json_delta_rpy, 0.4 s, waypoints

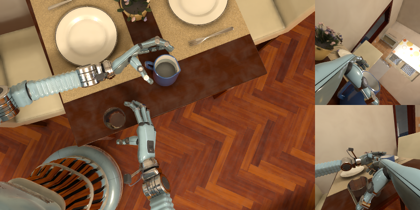R 418 -170 99, -6 79 -61, 98 17 12, 108, tips 16 23 126, 25 156 127, 7 156 127, -12 156 122, -28 155 103. L 649 -198 131, -12 -98 -17, -99 13 -4, 108, tips 16 -23 126, 25 -155 127, 7 -155 127, -11 -156 122, -28 -156 103. Camera 399 -297 1148, 12 5 -99, 40 -92 0

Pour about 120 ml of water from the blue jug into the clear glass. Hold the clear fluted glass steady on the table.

{"right": {"position": {"x": -2.9, "y": 27.6, "z": -26.2}, "thumb": {"thumb_x": -0.1, "thumb_y": -0.1, "thumb_z": 0.0}, "index": {"index_x": 0.0, "index_y": -0.2, "index_z": 0.1}, "middle": {"middle_x": -0.1, "middle_y": -0.1, "middle_z": -0.2}, "ring": {"ring_x": 0.0, "ring_y": 0.1, "ring_z": 0.0}}, "left": {"position": {"x": -1.7, "y": -7.8, "z": -52.9}, "rotation": {"roll": 0.1, "pitch": 0.1, "yaw": 0.1}, "middle": {"middle_x": 0.0, "middle_y": 0.1, "middle_z": 0.0}}}
